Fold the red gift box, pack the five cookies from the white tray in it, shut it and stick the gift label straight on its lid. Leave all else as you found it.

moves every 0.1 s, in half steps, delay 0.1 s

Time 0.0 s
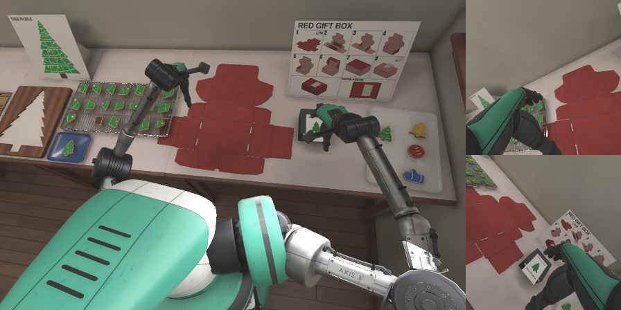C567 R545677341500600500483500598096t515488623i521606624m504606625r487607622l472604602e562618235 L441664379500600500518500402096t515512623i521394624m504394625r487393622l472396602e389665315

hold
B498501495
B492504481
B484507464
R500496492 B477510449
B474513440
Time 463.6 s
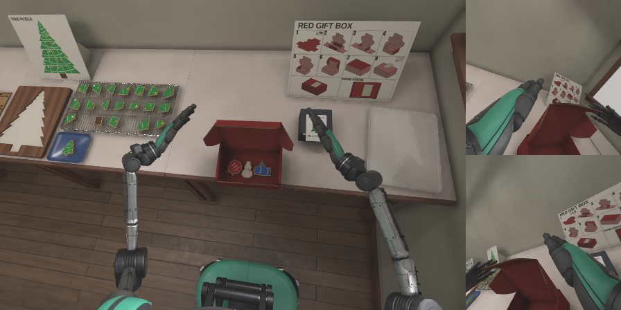C567 R529679335408533522518485597030t555604574i527644597m504654602r483645597l460620588e585683219 L449679344594534499494515401029t556396575i527357597m505347602r482355597l460377586e393708246

R502500518526490485500 L498500520527508507500
R504500520526490485500 L498500520527508509500
R504500520527492487500 L499500522529508509500
R504500520527492487500 L501502522529508507500
R505502522527492487500 L502500520529508507500
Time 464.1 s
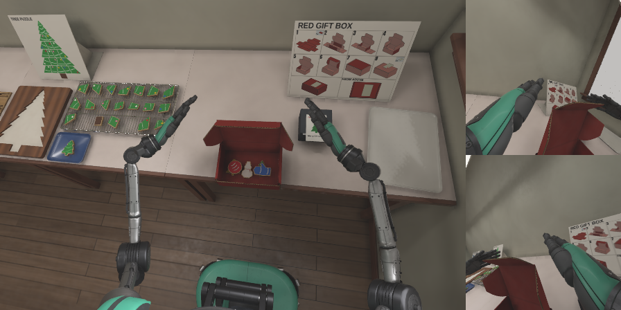C567 R530679340411540523506461592030t555604574i527644597m504654602r483645597l460621588e578689225 L448679350592540502485539409029t556396575i527357597m505347602r482355597l460377586e395705251

R503502522527492487500 L502500520529508509500
R502502520527492487500 L500502520529508509500
R502502520526492485500l500502497 L502502520529508507500
R500502520526490485500 L502502520529508507500
R500502520527490487500 L502502520529508509500
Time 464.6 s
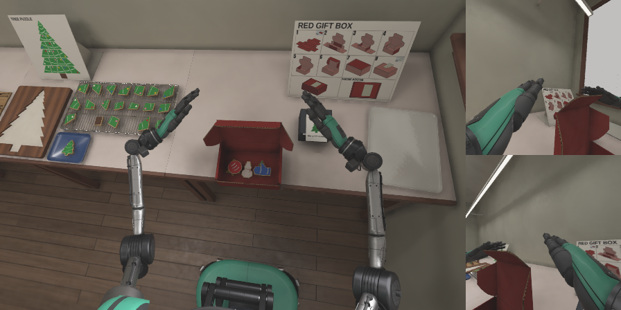C567 R531680347415546526491438578030t555604574i527644597m504654602r483645597l461621588e569692235 L449680356589546507474562426029t556396575i527357597m505347602r482355597l460377586e400701258

R499502522527492487500 L504502520529508509500
R498502520527492487500 L508504517527508507500
R498502518525492487500 L508504517527508507500
R498502514521494489500 L506502513523506505500
R497500510515496492500 L503500510515504504500
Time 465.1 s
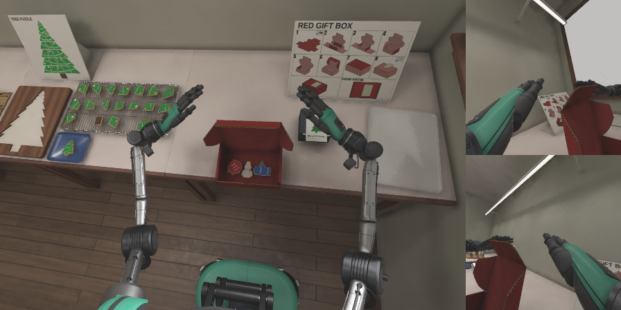C567 R531681352418548531478424562030t555604574i527644597m504654602r483645597l461621588e563689243 L450681361587549512465576445029t556396575i527357597m505347602r482355597l460377586e403696263

R499500506507498495500 L502500504508502503500
hold
L500500500
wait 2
Lt509506503i499504505m500501502
Lt522530518i497514514m500511510r501504505l501501501
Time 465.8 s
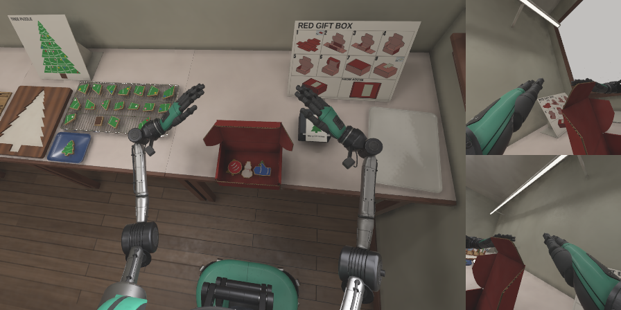C567 R531681353419549532475422558030t555604574i527644597m504654602r483645597l461621588e561687245 L451681362586549513463578449030t557397575i527358598m505347602r482355597l460377586e404694265

Lt516559536i496524520m499525518r503515514l503504505
Lt484583544i496530520m499536518r504522518l507508509
Lt446586532i497522513m500530513r504525516l510515514
Lt448555515i498514507m500520506l508511510
Lt468532500m500511503r501515506
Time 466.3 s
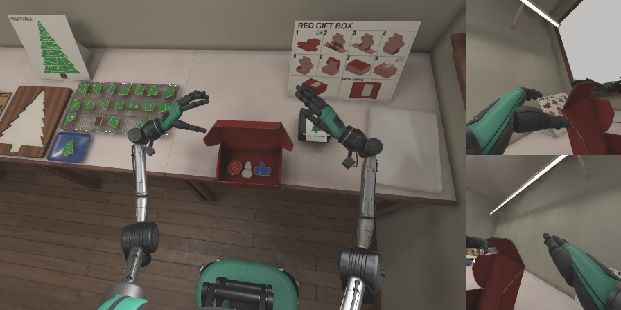C567 R531681353419549532475422558030t555604574i527644597m504654602r483645597l461621588e561687245 L451681362586549513463578449094t531500626i521391623m504388625r487384618l470391599e404694264

Lt489513497m500506500l502504503
Rl500500499 Lt492507498r500506502
Rt509494503i499496504m500498502
Rt522470519i497485515m500489511r501495505 Lr500501500
Rt516440537i496475521m500472519r502485513l502499502
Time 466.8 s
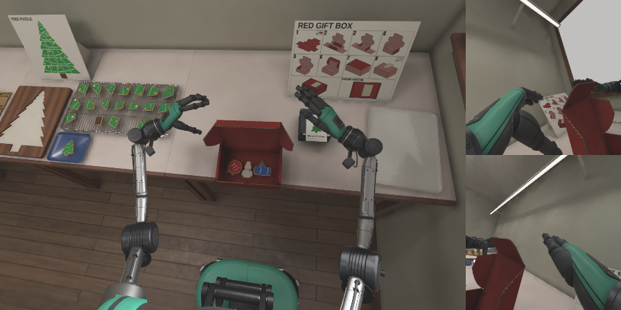C567 R531681353419549532475422558034t566596579i526639603m504650605r483644599l461619590e561687245 L451681362586549513463578449096t516512623i521394624m504394625r487393622l472395602e404694265

Rt484417545i496469521m500464518r504471520l506492507
Rt446414532m500469512l509489510
Rt448445514i498487506m500481505r502483508l507492507
Rt468468499i499495502m500490502r501488505
Rl502496503
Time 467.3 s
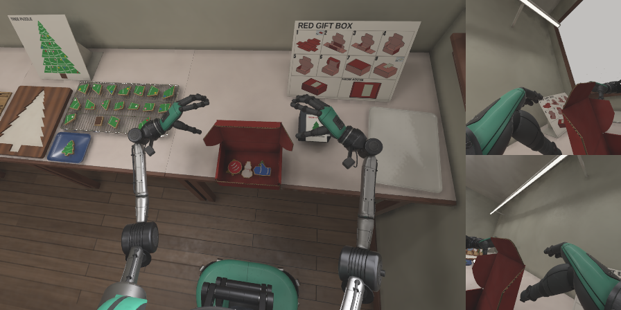C567 R531681353419549532475422558096t523494625i521607624m505608625r487612619l470608600e561687245 L451681362586549513463578449096t515512623i521394624m504394625r487393622l472395602e404694265

R498500498t492500499i500497501m499496500r501493502l502495503 Lt500493502i500502501m500503501r500502500l500502501
R498498496t494510501i500492501m499492500r501490501l502493504 L502498496t500488501i500507501m500509500r500508500l500506503
R495498495498500500500t495516501i500489501m500488500r500488500l501491505 L501496494498500500500t500484501i500511501m500513500r500512500l500508504
R493498491t498512500i500487500m500488500r500488500e513504488 L505496489t500488500i500513500m500512500r500512500
R490496487498500500500t499505500i500489500m500488500r500489500l500493503 L506494485496502500500t499496500i500511500m500505500r500511500l500504502
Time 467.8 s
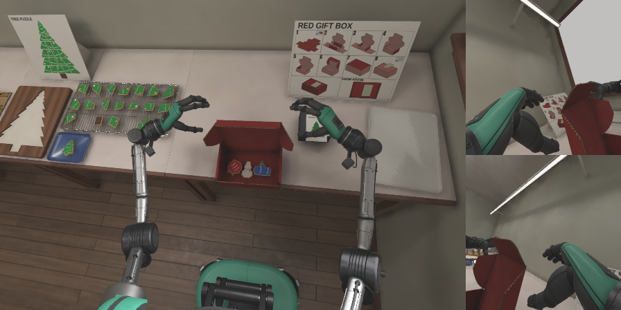C567 R530681352419549532475422558076t515504624i521594625m504595625r487595622l472597606e562688244 L451681361586550513463577448075t516497624i521406625m504407625r488405622l472403606e404695264

R488496485496500500500t500502500i500495500m500495500r500495500l500497501 L508494485t499497500i500505500m500505500r500505500l500507503
R486494488496500500500t500502500m501500500r500496500l500497501 L507494487496500500500t500496500i500501500m500501500r500504500
R484498488t500501500i500499500m500498500l500497501 L508498487t501487500i500503500m500503500
R484498488498500500500 L508498485498500500500t501500500i501500500m500501500
R485498490 L512498486t500503500i500501500m500502500
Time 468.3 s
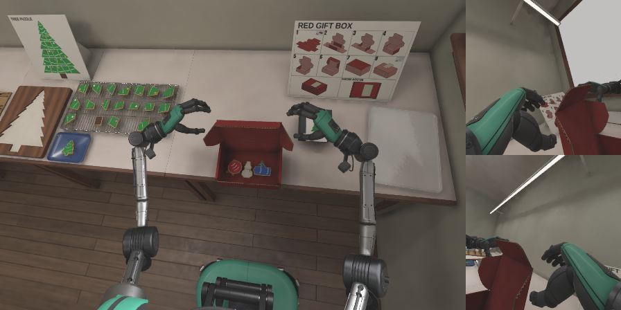C567 R526680349419550530476424560067t515506624i521588625m504588625r488588622l472591608e564691240 L453680357586550511462576446060t516488625i521413625m504411625r488412622l472410609e404698261

R485498490 L513498488
R487498492 L511500491
R491500495 L507500493m500501500
R493500495 L507500493
R491500495 L507498493
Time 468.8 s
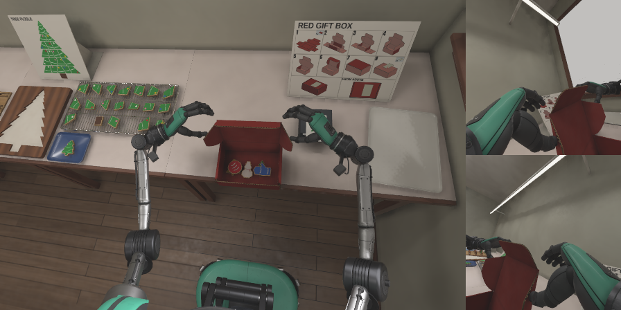C567 R524680347419550530476424561066t515506624i521587625m504587625r488588622l472590609e565692239 L456680355586550511462576446065t515493625i521413625m504412625r488412622l472410609e404700260

R491498495t501500500 L509498493
R489498495 L509500493
R489498495t501501500 L509500493
R489500495 L507498495
R489500495 L507498495
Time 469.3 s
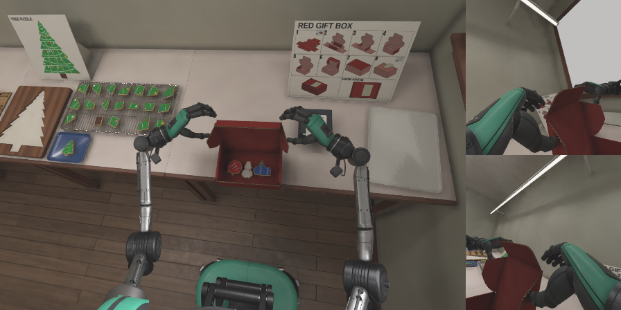C567 R521680346419550530476424561066t515506624i521587625m504587625r488588622l472590609e565693237 L458680353586550511462576446066t515494625i521413625m504413625r488412622l472410609e405701258

R489500495 L507498493
R490498497 L509498493
R492498497 L509498495
R490498497 L509500495
R490500499 L511500495
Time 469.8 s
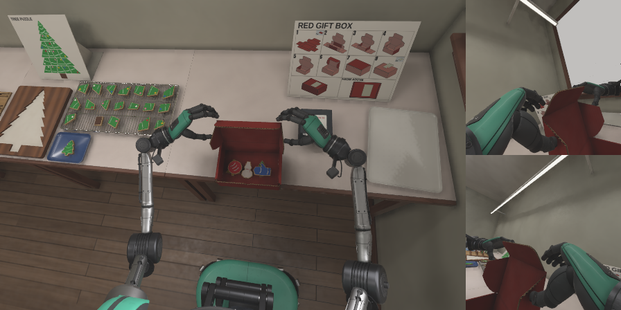C567 R518680345419550530476424561066t515506624i521587625m504587625r488588622l472590609e564694237 L460680352586550511462576446066t514494625i521413625m504413625r488412622l472410609e405702257

R488500499 L512500497t501499499
R490500499t501501500 L510500497
R490500499 L508500497
R490500499t502501500 L508500497
R490500499 L508500499t502499501
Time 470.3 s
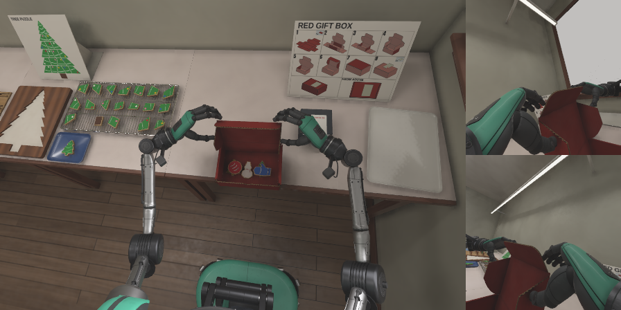C567 R516680345419550530475424561066t515507624i521587625m504587625r488588622l472590609e564695237 L463680351586550511462576446066t514494623i521413625m504413625r488412622l472410609e406703257

R492500499 L506500499
R494500499t502500501 L504500500
hold
hold
hold
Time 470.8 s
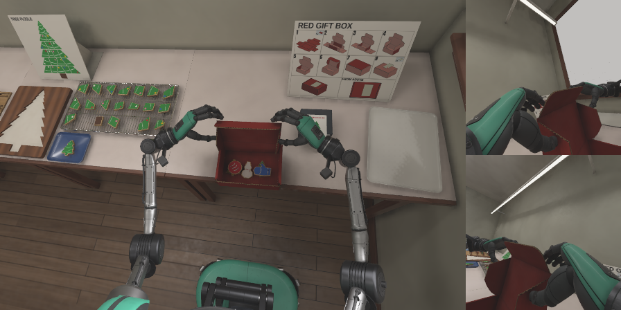C567 R515680345419550530475424560066t515507625i521587625m504587625r488588622l472590609e563695237 L464680351586550511462576446066t516494624i521413625m504413625r488412622l472410609e407703257

hold
R500504500 L502504500
R502508500t501500499 L502506498
R502512500 L502510498t500499500
R502512500 L504510500e492502497
R500510500t500499500 L504512500
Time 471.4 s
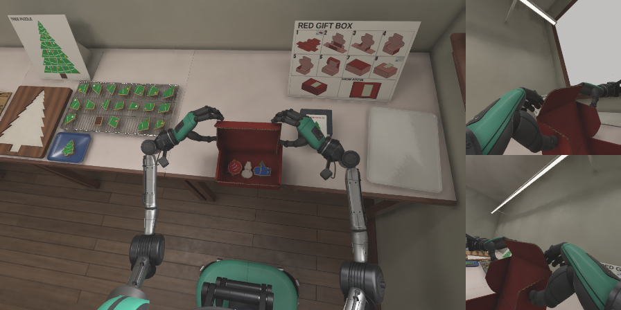C567 R515682345419550530475424560066t516507624i521587625m504587625r488588622l472590609e563696237 L464682351586550511462576446065t516493624i521413625m504413625r488412622l472410609e406704256

R500508500 L502512500
R500506496502500500500 L502508496502500498500
R501506492504500500500 L501506492504500500500t500501500e491506491
R501504490506500499500 L501504488506500499500
R499504488506500499500t499500500 L499502488508500499500
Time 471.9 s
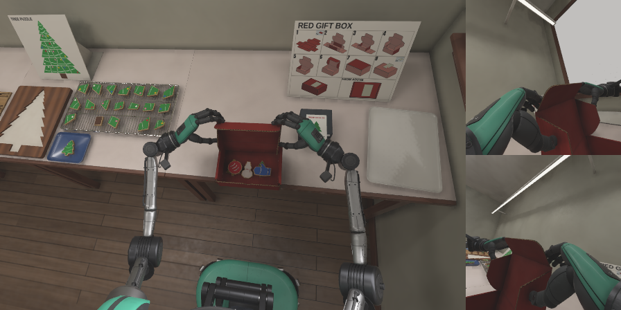C567 R515684344419550531475423559067t516506624i521588625m504587625r488588622l472590609e563697235 L464684349586550512463577448065t515493624i521413625m504413625r488412622l472410609e404705255

R499504488508500499500 L499502488508500499500t500501500
R499504488508500499500 L499502488506500499500
R496502486508500499500i500498500 L499502488508500497500
R499502488508500499500 L501502488508500497500
R499504488508500501500 L501502488508500499500
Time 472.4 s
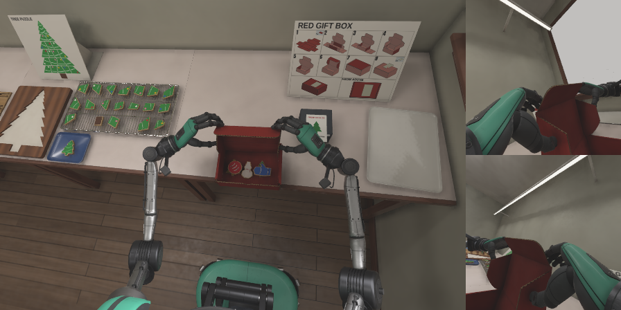C567 R515685340420548535474419553067t514506624i521588625m504587625r488588622l472590609e563700232 L464684346586548516464581454066t514494624i521413625m504413625r488412622l472410609e405708251

R497504488510500501500 L501504488510500499500
R496504486510500499500 L500504486510500499500
R496504486510500499500t501500501 L500504486510500499500
R499504488510500499500i501497501 L501504488510500499500
R499506488510500499500 L501504488510500499500e495506489
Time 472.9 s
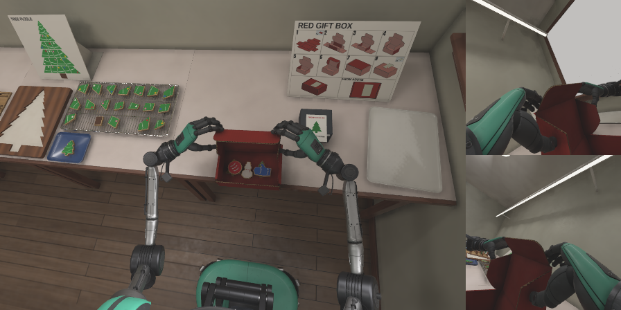C567 R515686338420546539474415546067t515506625i521588625m504587625r488588622l472590609e562703229 L463685344587546520464585460066t514494624i521413625m504413625r488412622l472410609e405710249

R499504488510500499500i500498500r500498500l500498501 L499504488510500499500
R499506488510500501500t500507500i500495500m500498500r500494500l500494501 L499506488510500499500t501499501
R499506490510500501500t501518499i499490500m500495500 L501506490510500499500e495506491
R499506490510500499500t501528496i499484499m500492499 L501504490510500499500t501499500
R497506490510498499500t501518497i500488499m500496499 L501506490510500499500i500501500
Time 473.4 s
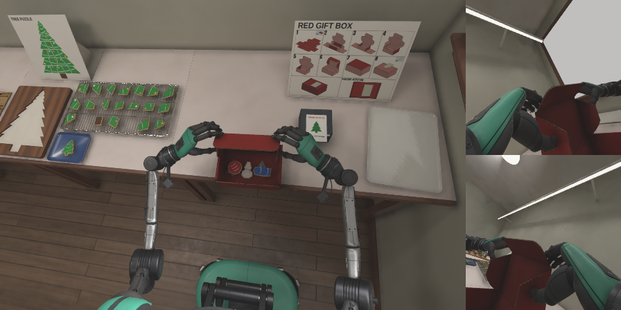C567 R514687335421542544473411538050t515520624i521585626m504583625r488582622l472584610e560706226 L463687340587543524465588469066t515494625i521413625m504413625r488412622l472410609e404712245

R497506490510498499500t501509498i500486499m500492499r500497500l500497499 L501506490510500497500t500492500i500504500m500502500
R499508490508500499500t501500500m500493500r500492500l500491500 L501506490510500497500t500500499i501500500m499500500e499506490
R499510488508500499500t500497501i500491500r500491500l500491500 L501506490510502499500t500501500i500499500m500499500
R499512490510500499500t500495501m500497500r500493500e499508488 L499506490510502499500m500499500
R499512490510500499500t500494501i499495500 L501506490510500499500
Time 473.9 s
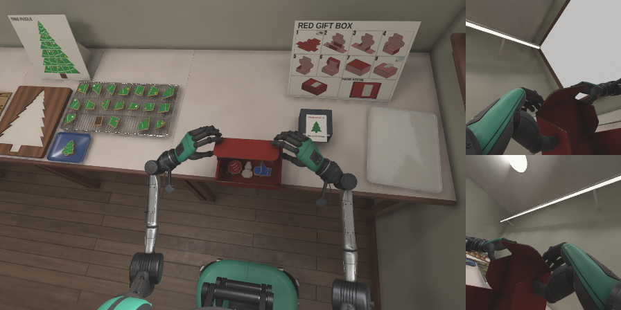C567 R514687332421539547472409530039t515525623i522580626m504578625r488574622l472575610e558708224 L463688338588540527466591477065t515494624i521413625m504413625r488412622l472410609e404713243

R501512492508500499500t500494501 L501506492508500499500e495504489
R499512492508500499500i499496499m500499500 L501506492508500499500
R499512492510500499500t500497500 L499508492510500499500e493504491
R499512490510500499500t500497500 L501508490510500499500t501499500
R499512492510500499500i500496500 L501508492510500499500
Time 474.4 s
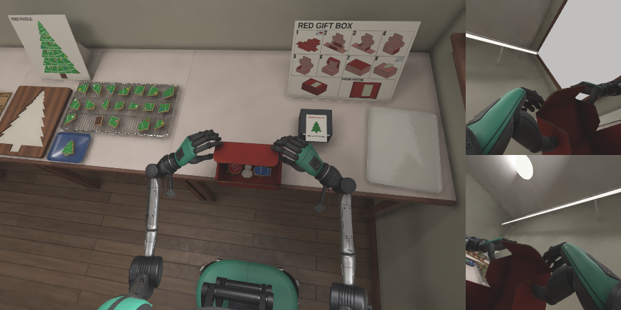C567 R514689329421535550471407521047t515518624i521580625m504578625r488572622l472574610e557710222 L462689335588536531467593485066t515495624i521413625m504413625r488412622l472410609e403714240

R499512492508500499500 L501508492510500499500
R499514492508500499500 L501508492510500499500
R497514492510500499500i500496500 L501508490510500497500t501499500e497502492
R497514492510500499500 L501508490510500497500
R499510494506500499500 L499508494508500499500t501498500
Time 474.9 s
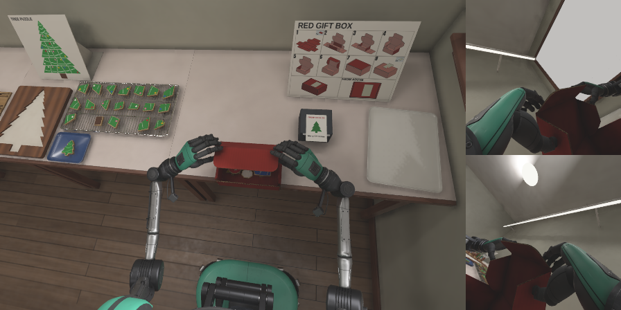C567 R513691326421531554471405512049t514516624i521581626m504579625r488572622l472574610e554712219 L462692332588532535468595495066t515495624i521413625m504413625r488412622l472410609e403716237

hold
Rt501499500 Lt501498500
R498504502
hold
R498506500502500500500 L502502498502500500500
R500510496506500499500 L500506496506500499500
R499514492510500497500 L499508492510500499500e499502494
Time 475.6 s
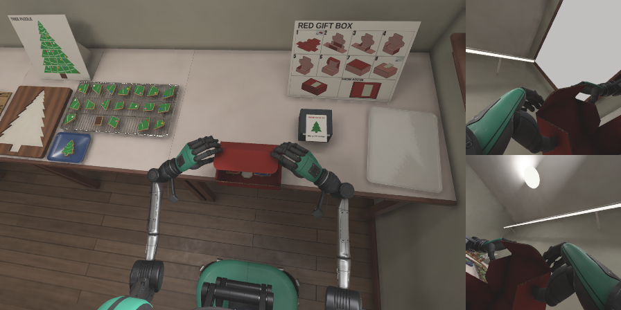C567 R513692326421530554470405509050t514515624i521581626m504579625r488572622l472574610e553713219 L462692332588531535468595497066t515494624i521413625m504413625r488412622l472410609e404716236

R497516490514500496500 L499512488514500498500
R497520490516500498500 L500516486518502498500e495504491
R499522488516500498500 L500518486518502496500t500498500
R499524488518500498500 L500518486518500498500e495504491
R497522488518500498500 L500518486518500498500
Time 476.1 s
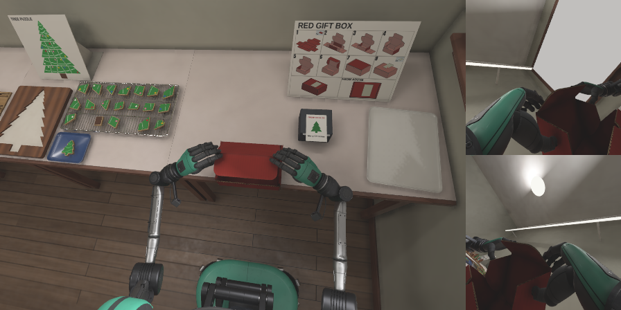C567 R513696322422524558468405496050t515515624i522581626m504579625r488572622l472574610e550715217 L462696328589524539470595511066t515494624i521413625m504413625r488412622l472410609e403717234

R497524488518500498500 L499520488518500498500e495500495
R499524488518500498500 L499522488518500498500t501498501
R499524490518500498500 L499520490518500498500e498500498
R499522492516500498500 L501518490518502498500
R497520494514500498500 L501516492516502498500
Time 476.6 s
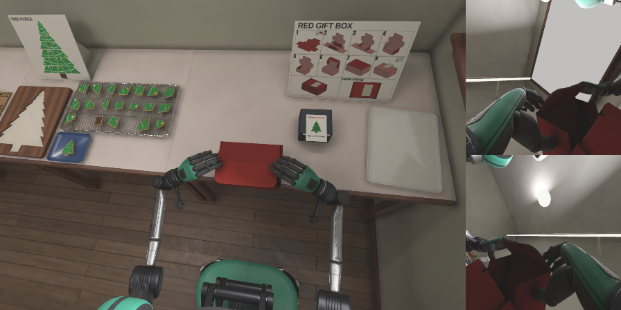C567 R512701319423514562467408480050t515515624i521581626m504579625r488572622l472574610e546717216 L461701325589515543471592527065t515494625i521413625m504413625r488412622l472410609e403718233

R498518496512500499500 L501516494512500499500
R500516496510500499500 L502512496510500499500
R500512498508500499500 L502510496508500499500
R500508500 Lt501498500
hold
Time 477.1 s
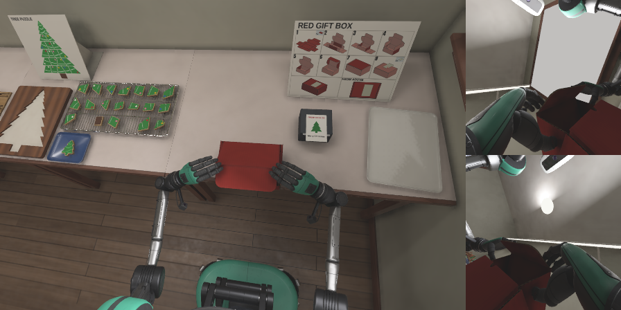C567 R512704318423509563466411471051t514514624i521581626m504578625r488572622l472574610e545717217 L461704324589510544472589536066t515494625i521413625m504413625r488412622l472410609e404718233

Lt501497499
R498502502
Lt501499500i500498500m500498500r500498500l500499500
R500498504496500498500t501499500i500498500m500501500r500503500l500502500 L500496502498500500500t501500500
R503492506492500499500t501495500i500503500m500505500r500510500l501508501 L499488506492500501500i500498500
R509480509484498502500t501491500i500507500m500510500r500515500l500514500 L491476511482500502500t501500500
R518466512476500503500t501491500i499507499m500509500r500514500l500514498 L484462516474500501500
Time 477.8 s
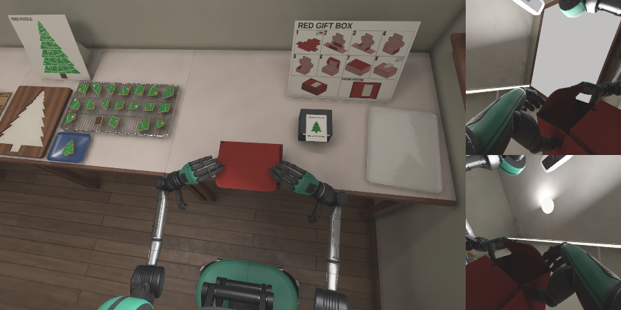C567 R513703318423512562466410474056t514512624i521583626m504581625r488578622l472580610e546717217 L461702325589513543472590532068t515495624i521411625m504411625r488410622l472409609e403718233

R527454511474500503500t501493500i499505499l500508498 L468458522474500503500
R539448509476502503500t501496500i500503500e542486495 L455460528479500509500t499501500
R532446502476506501500t500499500i500501500 L453474532486500518500
R513450492474510501500i500499500 L464488535493500525500
R498456482474512501500t500501500i500499500 L475498539498500531500
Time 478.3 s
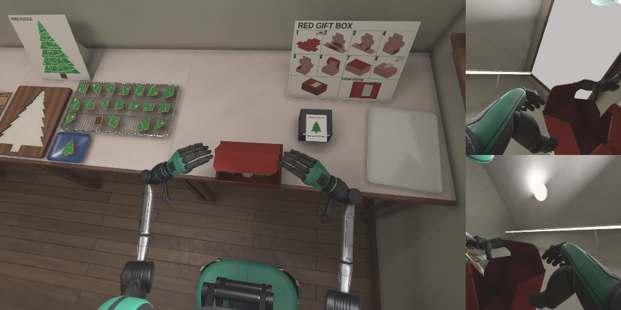C567 R520691320424525560467406497071t515503624i521590625m504589625r488589622l473590609e555714213 L452694331587529539463591515069t515495624i521411625m504411625r488410622l472409609e393712239

R495460476474514499500 L479502543498500532500
R493464477474514499500 L481502547498500532500
R491468479474514499500 L486502548498500532500
R488472483474512501500 L490504548498500532500
R486476488474512501500 L496506549498500532500e490450550
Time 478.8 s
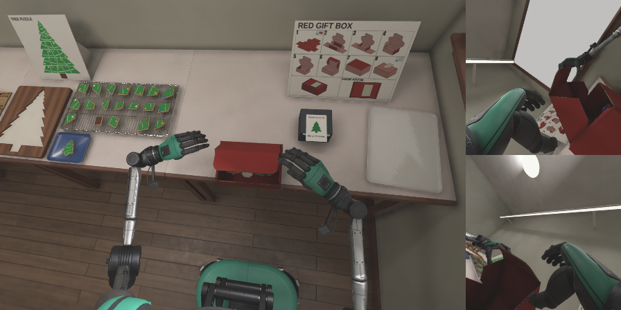C567 R519683315431539561467408522071t515504624i521590625m504589625r488589622l473590609e564712204 L447696342577551538440579514069t515495624i521411625m504411625r488410622l472409609e388703249

R479480492474514499500 L506506554498500532500
R469480498474514499500e578428499 L515508559498500532500
R466482502476512499500 L525508553498500531500
R468486502478510499500e567412522 L530510547499500526500
R466488500480510500500 L531514541499498524500
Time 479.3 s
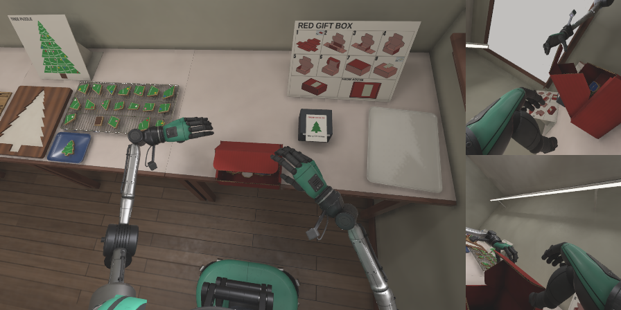C567 R512678314438554557471417547071t515504624i521590625m504589625r488589622l473590609e582696202 L448699356559572536420559513069t515495624i521411625m504411625r488410622l472409609e391689264

R458488499480508500500 L536516534499498526500
R450488500478510501500 L544516529499500528500
R446492504474514499500 L553518520500500530500
R446494506474516499500 L560522513498500532500
R440498505474514499500 L563528508498500532500
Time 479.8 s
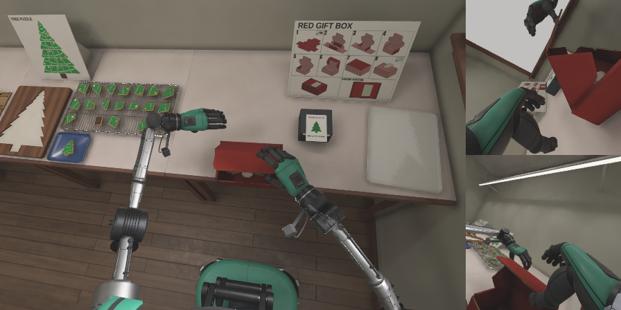C567 R499676314444567549477430568071t515504624i521590625m504589625r488589622l473590609e577698214 L460705365537586535407535512069t515495624i521411625m504411625r488410622l472409609e405677275

R436506504474514499500 L565532506498500532500
R432514506474514499500 L561540501500500530500
R428522507476514499500 L552546496499500526500
R436520508480510498500 L537544489498500520500
R454514506486506498500 L523534487499500512500
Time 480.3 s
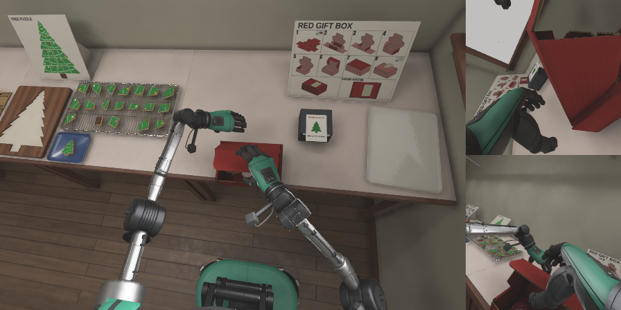C567 R482680316450577539486449585071t515504624i521590625m504589625r488590622l473590609e559705229 L474716365512594533401509512069t515495624i521411625m504411625r488410622l472409609e420671277

R474508503492504499500 L509522489501500506500
hold
hold
hold
R502492500 L502500496
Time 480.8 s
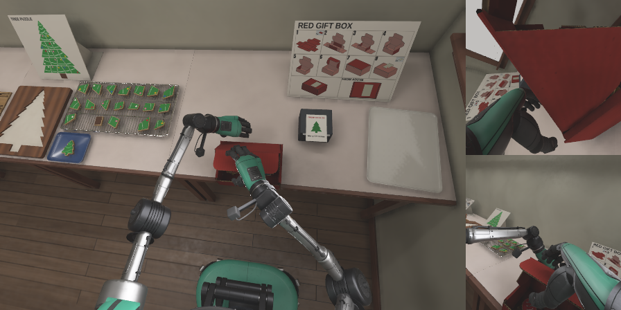C567 R477682316451580536488453588071t515504624i521590625m504589625r488590622l473590609e556705231 L476720364508594533401505512069t515495624i521411625m504411625r488410622l472409609e419673277

R500484502 L499500494
R500474504 L497500492500498500500
R501470510 L497500490500496500500
R500474518 L498502486500496500500
R501480526 L497502488
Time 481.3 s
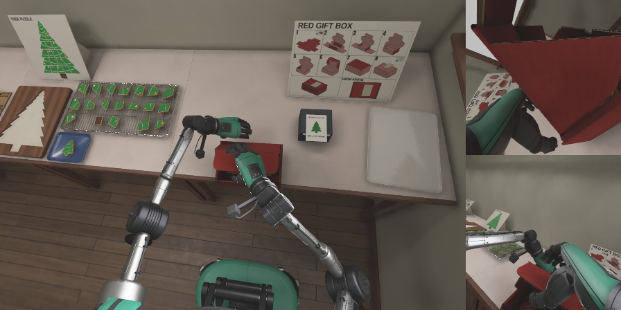C567 R478676318451579536488453587071t515504624i521590625m504589625r488590622l473590609e555702236 L476720362508594533401505510069t515495624i521411625m504411625r488410622l472409609e415677275

R502486536 L497502490500498500500
R503490542 L499500494
R502494534
R500500520
R500516504498500500500
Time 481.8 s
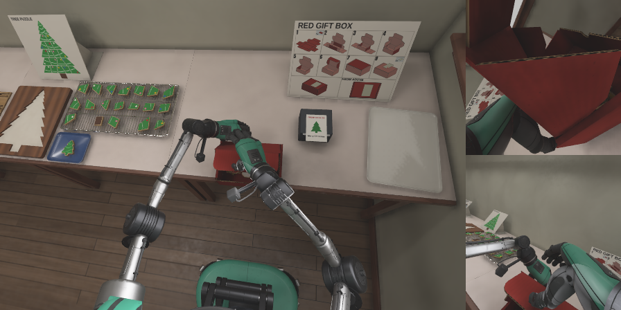C567 R478674327451580536488453588071t515504624i521590625m504589625r488590622l473590609e553699240 L475720360507594534401504509069t515495624i521411625m504411625r488410622l472409609e413679274

R497530492496500500500
R498536486
R498534482498502500500
R498532480496500498500
R498532482
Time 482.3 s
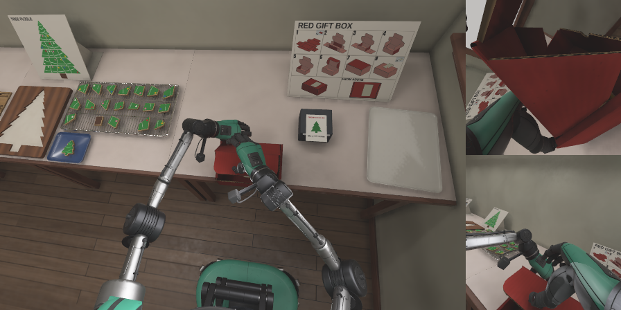C567 R478681324451580534488455589070t515505624i521590625m504589625r488590622l473590609e554703236 L475720360507594533401505509069t515495624i521411625m504411625r488410622l472409609e413679274

R500532484498500500500
R498532484498500500500t499499500
R499526490
R499518494498500500500
R500510498t498499500
